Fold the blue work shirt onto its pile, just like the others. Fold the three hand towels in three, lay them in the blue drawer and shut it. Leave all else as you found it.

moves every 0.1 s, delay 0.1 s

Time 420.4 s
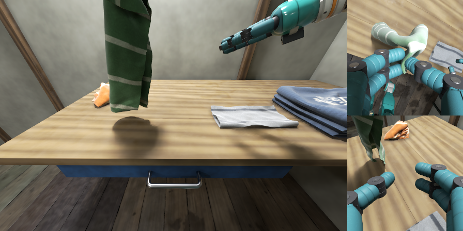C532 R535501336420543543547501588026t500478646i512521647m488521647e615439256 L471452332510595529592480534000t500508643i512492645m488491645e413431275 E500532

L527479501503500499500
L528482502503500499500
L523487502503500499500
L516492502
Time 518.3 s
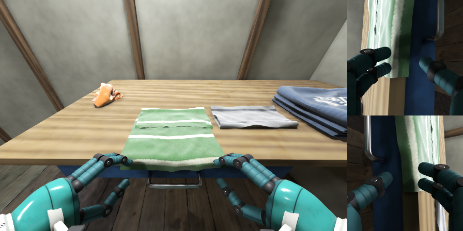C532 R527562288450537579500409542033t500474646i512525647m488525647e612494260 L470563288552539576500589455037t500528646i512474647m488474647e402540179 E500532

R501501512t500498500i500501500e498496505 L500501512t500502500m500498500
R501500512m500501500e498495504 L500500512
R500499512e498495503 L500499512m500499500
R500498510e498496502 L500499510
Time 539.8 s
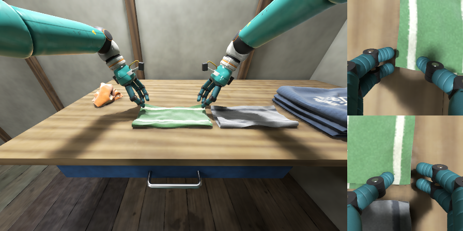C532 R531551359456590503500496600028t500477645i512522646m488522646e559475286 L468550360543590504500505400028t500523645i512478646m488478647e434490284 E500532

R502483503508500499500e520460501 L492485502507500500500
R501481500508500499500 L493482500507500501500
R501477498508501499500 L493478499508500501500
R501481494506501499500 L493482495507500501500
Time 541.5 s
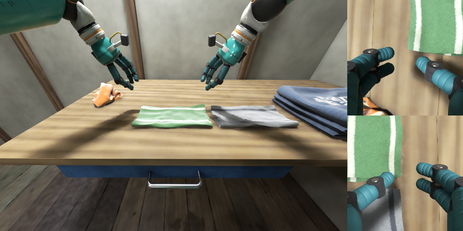C532 R531531356459588525501473596028t500477645i512522646m488522646e572439281 L461530356541588525500528404028t500523645i512478646m488478647e407495275 E500532

B502512500
B502516500
B503519500
B504523500
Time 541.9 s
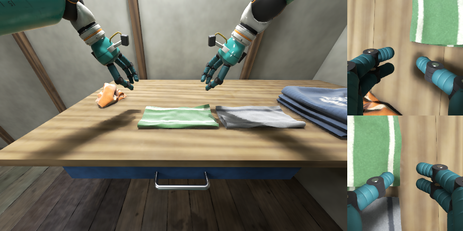C532 R531531356459588525501473596028t500477645i512522646m488522646e573439281 L461530356541588525500528404028t500523645i512478646m488478647e408495275 E500532

B505526501
B506529501
B506531500
B506534500
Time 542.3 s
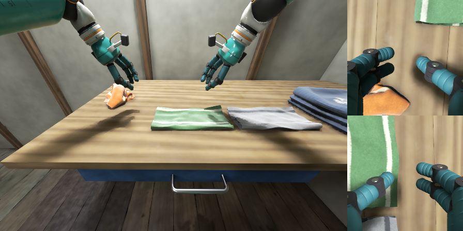C532 R531531356459588525501473596028t500477645i512522646m488522646e574439281 L461530356541588525500528404028t500523645i512478646m488478647e409495275 E500532

B506535500
B506536500
B507537501
B507538501
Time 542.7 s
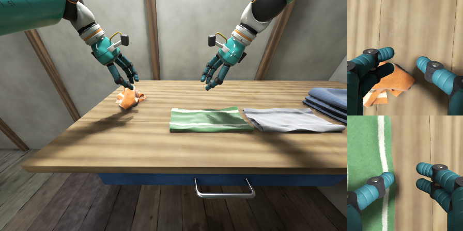C532 R531531356459588525501473596028t500477645i512522646m488522646e574439281 L461530356541588525500528404028t500523645i512478646m488478647e409495275 E500532

B507538500
B507537500
B506536501
B506534501
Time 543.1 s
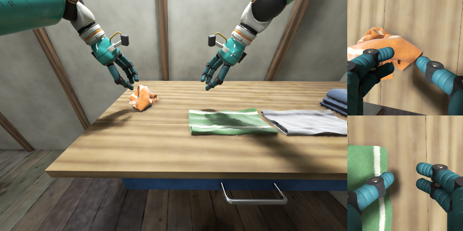C532 R531531356459588525501473596028t500477645i512522646m488522646e574439281 L461530356541588525500528404028t500523645i512478646m488478647e409495275 E500532

B506532500
B506531500
B505528500
B504525500
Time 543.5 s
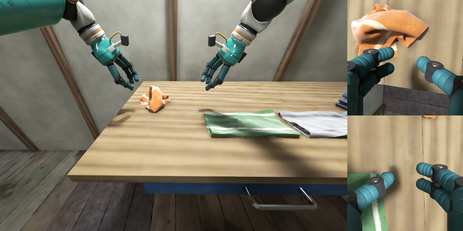C532 R531531356459588525501473596028t500477645i512522646m488522646e574439281 L461530356541588525500528404028t500523645i512478646m488478647e409495275 E500532

B504522500
B503518500
B503514500
B502511500
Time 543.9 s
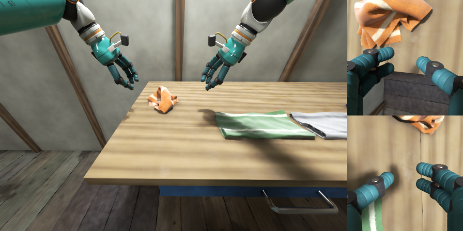C532 R531531356459588525500473596028t500477645i512522646m488522646e573439281 L461530356541588525500528404028t500523645i512478646m488478647e408495275 E500532

B501507500
hold
hold
hold
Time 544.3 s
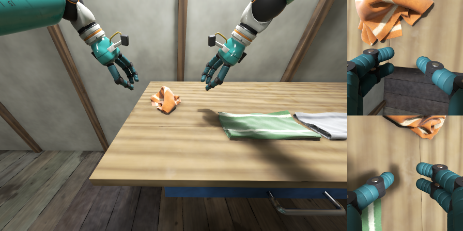C532 R531531356459588525500473596028t500477645i512522646m488522646e572439281 L461530356541588525500528404028t500523645i512478646m488478647e407495275 E500532

hold
hold
hold
hold
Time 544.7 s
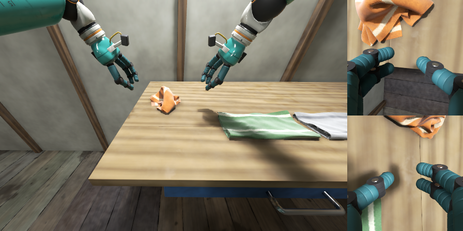C532 R531531356459588525501473596028t500477645i512522646m488522646e572439281 L461530356541588525500528404028t500523645i512478646m488478647e407495275 E500532

hold
B504500500
B517500499
B532500497
B541501496
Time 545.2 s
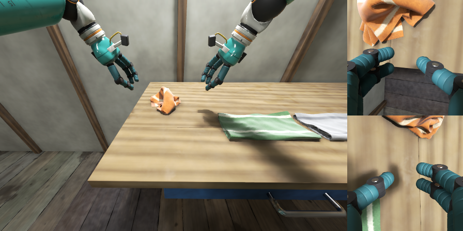C532 R531530356459588526501472596028t500477645i512522646m488522646e572439282 L461530357541588526500528404028t500523645i512478646m488478647e407495277 E500532

B540501497
B528500498
B511500499
hold
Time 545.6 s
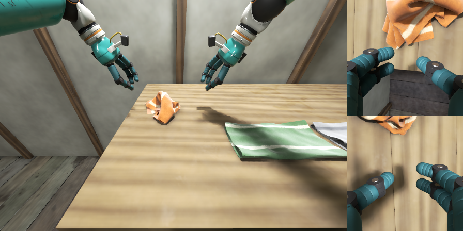C533 R531531356459588525500473596028t500477645i512522646m488522646e572438279 L461531356541588524500527404028t500523645i512478646m488478647e407494274 E500532

hold
hold
hold
hold
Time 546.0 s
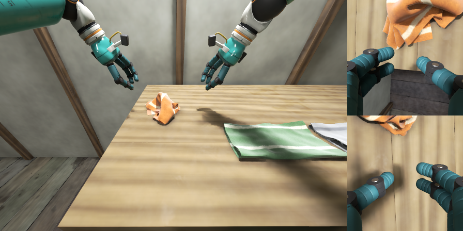C532 R531531356459588525501472596028t500477645i512522646m488522646e572439281 L461530356541588525500528404028t500523645i512478646m488478647e407495276 E500532

hold
hold
hold
hold
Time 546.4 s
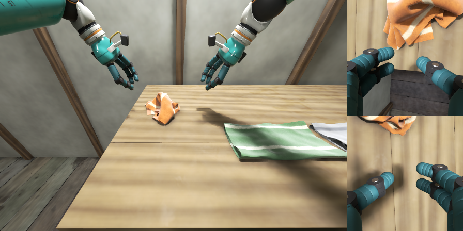C532 R531531356459588525501472596028t500477645i512522646m488522646e572439281 L461530356541588525500528404028t500523645i512478646m488478647e407495275 E500532

L500500500499496500500
L501500499498492501500i500499500m500499500
L501501499497488502500
L501502500497485502500t500501500
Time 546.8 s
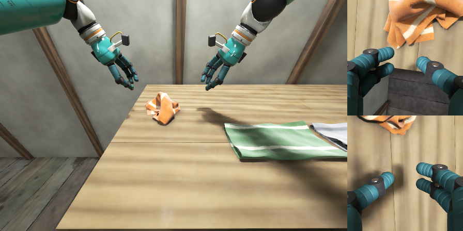C532 R531531356459588525501473596028t500477645i512522646m488522646e572439281 L461530356539588526505526404028t500523645i512478646m488478647e407495275 E500532

L501503499496483501500i500499500m500499500
L501503498496483501500i500499500m500499500
L502503499496484502500t500501500
L502503499496484502500t500501500i500499500m500499500
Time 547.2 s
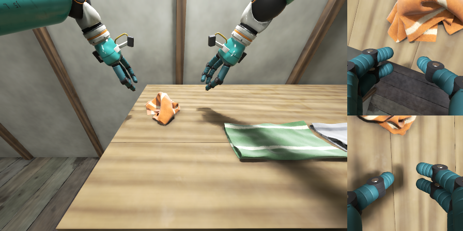C532 R531531356459588525501473596028t500477645i512522646m488522646e572439281 L461531356530591530528521406030t500524645i512477646m488477647e408495275 E500532

L502504499496483502500
L502503498496483502500t500501500i500499500m500499500
L502503498496484502500i500499500m500499500
L502504499496484502500t500501500i500499500m500499500e511502504
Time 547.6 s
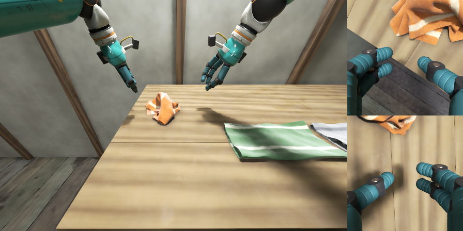C532 R531531356459588525501473596028t500477645i512522646m488522646e572439281 L462533355519593530551517415032t500525645i512476647m488476647e410495277 E500532

L503505499496483502500i500499500m500499500e513503504
L503504498496483502500t500501500i500499500m500499500
L503503498496484502500
L502504498496484502500t500501500i500499500m500499500
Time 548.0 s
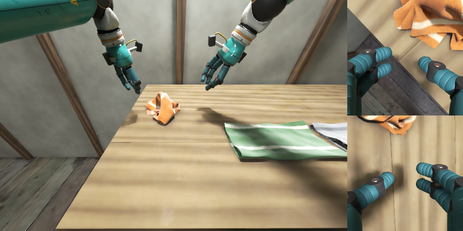C532 R531531356459588525501473596028t500477645i512522646m488522646e572438281 L463535355509596528570514430034t500526646i512475647m488475647e415495278 E500532

L502505498496483502500
R500500500 L502505498496483502500
L503504498496484501500
L503504497496484502500t500501500i500499500m500499500
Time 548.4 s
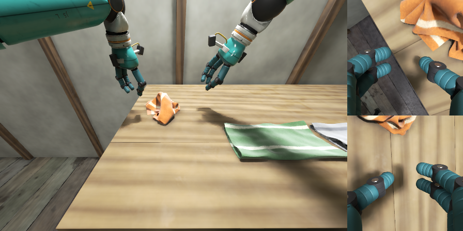C532 R531531356459588525501473596028t500477645i512522646m488522646e572438281 L463537354500597523585512449036t500527646i512474647m488474647e421494280 E500532

L504505496496483502500
L504504496496483502500
L504504496496484502500
L504505495496484502500t500501500i500499500m500499500
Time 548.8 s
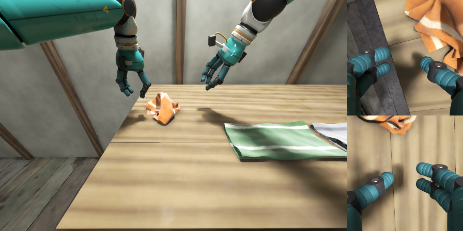C532 R531531356459588525501473596028t500477645i512522646m488522646e572438281 L465539352492598516595512472037t500528646i512474647m488474647e427493282 E500532

L505506495496484502500
L505506496496483502500e519500501
L506507496496483502500
L506508496496484502500i500499500m500499500
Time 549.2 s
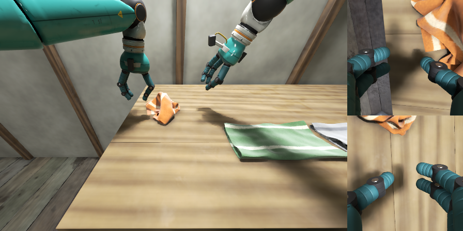C532 R531531356459588525501472596028t500477645i512522646m488522646e572438281 L466541350486599507599514496039t500528646i512473647m488473647e434492283 E500532

L505509498497484502500
L504511499497484501500
L504516500497489501500
L504520501499495501500
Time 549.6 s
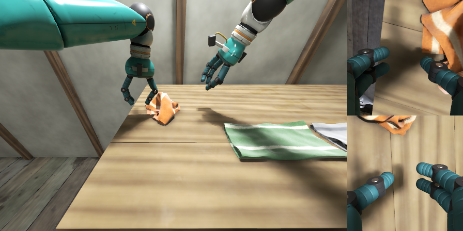C532 R531531356459588525501473596028t500477645i512522646m488522646e572439281 L469545348483599498597517520039t500529646i512472647m488472647e443490284 E500532

L503519501500498500500
L502515501
L502509501
hold
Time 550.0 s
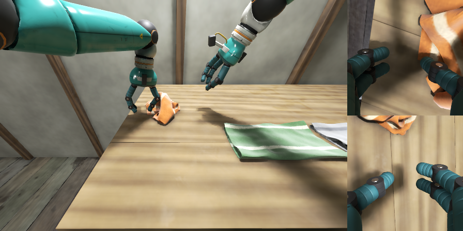C532 R531531356459588525501473596028t500477645i512522646m488522646e572438281 L470553349483598496595517524039t500529646i512472647m488472647e449490283 E500532

hold
hold
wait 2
L500501500
L500502499
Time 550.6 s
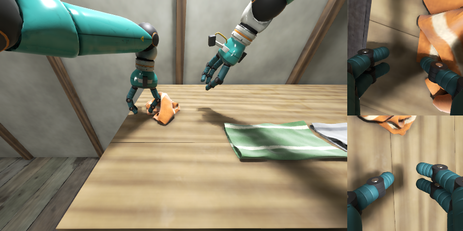C532 R531531356459588525501473596028t500477645i512522646m488522646e572439281 L470554349483599496595517524039t500529646i512472647m488472647e450490283 E500532

L500503499
hold
L500502500
L500502500
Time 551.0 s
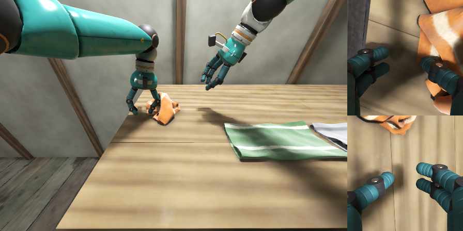C532 R531531356459588525501473596028t500477645i512522646m488522646e572439281 L470555349483599496595517524040t500529646i512472647m488472647e449491283 E500532

L500502500t500501500
L499503499
L498502497
L496502494
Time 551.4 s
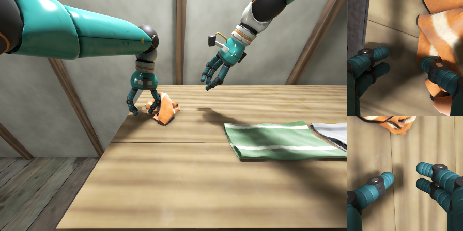C532 R531531356459588525501473596028t500477645i512522646m488522646e572439281 L470555349484599496596517524039t500528645i512472647m488472647e449491283 E500532

L494502491
L494502490
L493502490t500502501
L493502489
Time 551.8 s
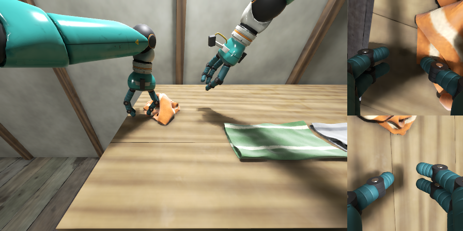C532 R531531356459588525501473596028t500477645i512522646m488522646e572439281 L468555346484599497596517524040t500529645i512472647m488472647e442496282 E500532

L493502489
L493502489
L493502489499500501500
L494502490
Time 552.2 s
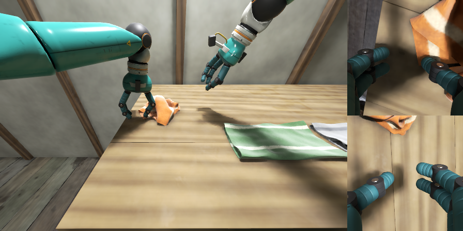C532 R531531356459588525501473596028t500477645i512522646m488522646e572439281 L466555341484599497596516524041t500530646i512472647m488472647e435500280 E500532

L494502491
L495502493
L496502494t500500499
Lt500500499
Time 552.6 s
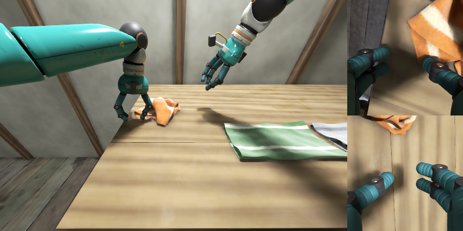C532 R531531356459588525501473596028t500477645i512522646m488522646e572439281 L464555338483599496596517524041t500530646i512472647m488472647e431502279 E500532

hold
Lt500500501
hold
L500499500500500500500
L499496500500499500500
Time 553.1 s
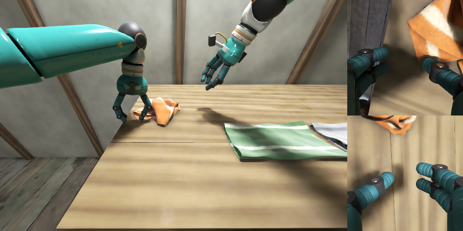C532 R531531356459588525501472596028t500477645i512522646m488522646e572439281 L463555337483599496596517524040t500529645i512472647m488472647e430503278 E500532

L499491500500497500500e496493503
L500485501500495499500e495487505
L500483503500493499500e496484506
L500483508501490498500e498482507
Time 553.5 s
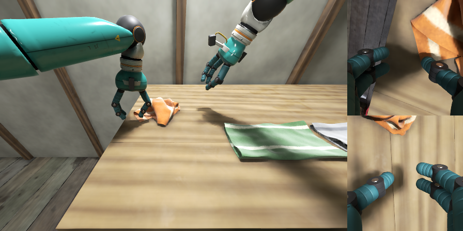C532 R531530356459588525501472596028t500477645i512522646m488522646e572438281 L463551337484599495594516528041t500530646i512472647m488472647e429500279 E500532

L499486513501487497500i500499500m500499500e501482507
L499491517501486496500
L500497516501487496500t500501500
L501503512502490498500
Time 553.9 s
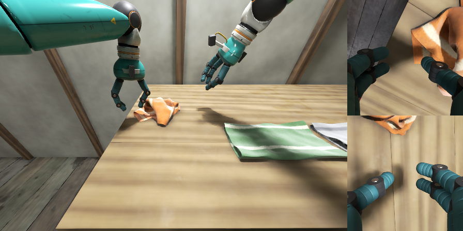C532 R531530356459588525501472596028t500477645i512522646m488522646e572438281 L463545342489599494588512545041t500530646i512472647m488472647e430493282 E500532

L501506508501494499500
L501505504501497499500
hold
hold
